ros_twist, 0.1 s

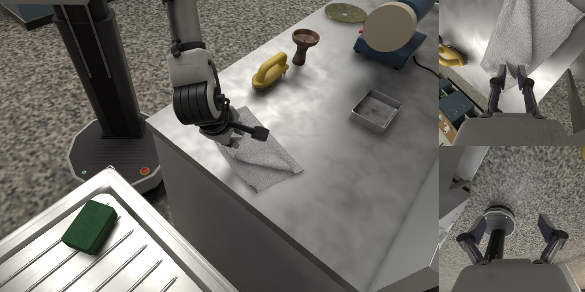R 680 -247 99, 0 0 -100, 0 -100 0, 96. L 560 536 65, -37 39 -84, 75 -41 -52, 22. Camera 992 463 566, -63 5 -78, 4 100 3

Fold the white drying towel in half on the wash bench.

right_twist: {linear: {x: 0.000, y: 0.000, z: 0.000}, angular: {x: 0.00, y: 0.00, z: 0.00}}
right_gripper: {position: 0.096}
left_twist: {linear: {x: -0.018, y: 0.078, z: -0.021}, angular: {x: -0.15, y: -0.49, z: 0.89}}
left_gripper: {position: 0.025}
